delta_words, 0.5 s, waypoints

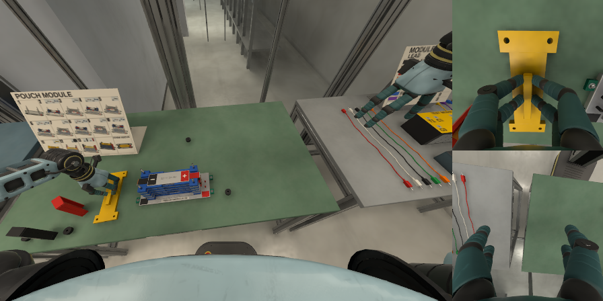R 440 282 323, 0 100 0, -97 0 -25, 112, tips 19 -66 131, 19 66 131, -19 66 131, -19 -66 131. L -476 597 232, 0 100 0, 98 0 19, 8, tips 18 12 131, 19 -12 131, -19 -12 131, -19 12 131. Base. Head 0 54. Camera 622, 0 81 58, 100 0 0

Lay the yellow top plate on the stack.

R left 1t500500500i500500500m500500500r500500500 L right 8 up 38 ccw 3 close 8t500480489i500529483m500529483r500471483 B500500500
